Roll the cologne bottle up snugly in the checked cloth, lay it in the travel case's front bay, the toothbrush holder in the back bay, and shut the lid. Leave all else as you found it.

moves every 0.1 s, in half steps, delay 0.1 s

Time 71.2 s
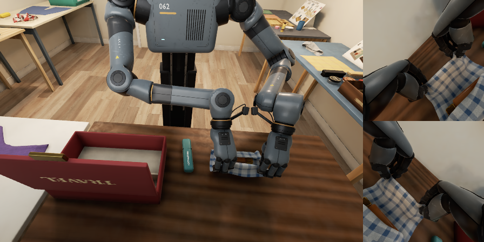C543 R539627332500600500506500400000t517544621i524556624m506555623r487551621e452583387 L573625330500600499528501596000t517456620i524443623m506444623r487446621e614579435

R508480571502500501500e498512513 L506480569
R509490572 L507492572
R508500573t502513495 L508500573
R508508571 L508508571
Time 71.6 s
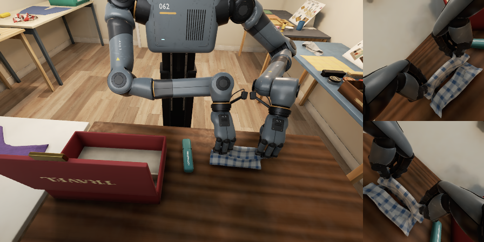C543 R541623348500600500506500400000t517543621i524556624m506555624r487551621e451585390 L575621345500600500529500596000t517456620i524443623m506444623r487446621e619574448

R508526563 L508524563
R506544555i499488496 L506544555
R504558541e497516519 L502558543
R504560529r500499500e497512515 L503562531
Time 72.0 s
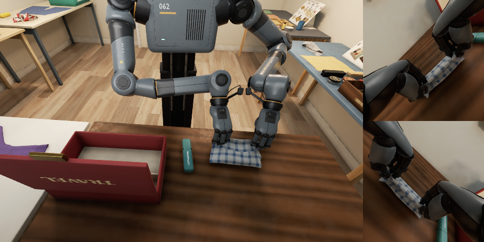C543 R542630361500600500506500400000t517543622i524556625m506555624r487551621e451590395 L576628358500600500529500596000t517456620i524443623m506444623r487446621e620571462

R502552518m500496498e498510513 L502552518
R502536508e499506509 L500538510
R501520503t502514494 L499520504
hold
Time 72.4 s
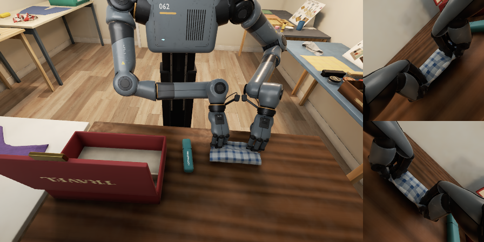C543 R542640364499600500506500400000t517543622i524556625m506555624r487551621e451592398 L577638362500600501529499596000t517456620i524443623m506444623r487446621e617574467

R499500502501500498500
hold
R500500500
Rt502513495m500497499 Lt502491497
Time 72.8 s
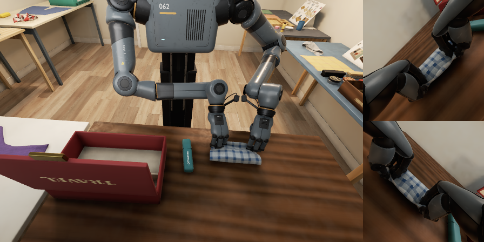C543 R542640365500600501506501400000t517543622i524556625m506555624r487550621e451592398 L577638362500600501529499596000t517456620i524443623m506444623r487446621e617574467

R501498503t501501499i500499499m500506501r499509501 L501498503t501500500i500500499m500495501r499493501
R501496506t500479503i502517501m500520502r498524502 L499496504t500519503i501486501m500486501r498481501
R501496506t500466502i503529500m500532501r497535500 L501496506t500532503i502480501m500475501r498478500
R501494506t500465501r498525499 L501496506t499530503i502478502m500478501r498479499
R501494506i502518499m500516499 L501496506i501486500m500482500r499487499
